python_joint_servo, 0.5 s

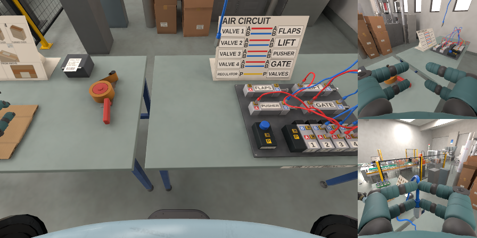R joints 104 42 -33 78 101 -70 85, 517 -171 1619, 60 80 -6, 80 -60 1, 0, tips 19 -7 109, 19 8 109, -19 10 107, -19 -10 108. L joints 2 135 -61 114 51 73 124, 374 401 1164, 67 -71 -21, -73 -68 1, 26, tips 19 21 109, 19 -21 109, -19 -21 109, -19 21 109. Torso joints 791. Base. Head 0 57. Camera 122 1 1478, 54 0 -84, 0 -100 0
right.servo_j([1.807, 0.730, -0.572, 1.369, 1.760, -1.229, 1.478])
right.gripper.move(0.000)
right.move_thumb(0.019, -0.007, 0.109)
right.move_index(0.019, 0.008, 0.109)
right.move_middle(-0.019, 0.010, 0.107)
right.move_ring(-0.019, -0.010, 0.108)
left.servo_j([0.031, 2.354, -1.070, 1.990, 0.890, 1.278, 2.160])
left.gripper.move(0.026)
left.move_thumb(0.019, 0.021, 0.109)
left.move_index(0.019, -0.021, 0.109)
left.move_middle(-0.019, -0.021, 0.109)
left.move_ring(-0.019, 0.021, 0.109)
torso.move(0.791)
base.move(0.000, 0.000, 0.000)
head.move(0.000, 0.997)

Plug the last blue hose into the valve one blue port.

right.servo_j([1.807, 0.731, -0.572, 1.368, 1.761, -1.228, 1.477])
right.move_thumb(0.019, 0.002, 0.101)
right.move_index(0.019, -0.006, 0.098)
right.move_middle(-0.019, -0.002, 0.099)
right.move_ring(-0.019, 0.002, 0.099)
left.servo_j([0.031, 2.355, -1.069, 1.991, 0.890, 1.277, 2.160])
left.gripper.move(0.027)
left.move_thumb(0.019, 0.022, 0.109)
left.move_index(0.019, -0.022, 0.109)
left.move_ring(-0.019, 0.022, 0.109)
base.move(-0.008, 0.020, 0.000)
head.move(-0.002, 0.996)
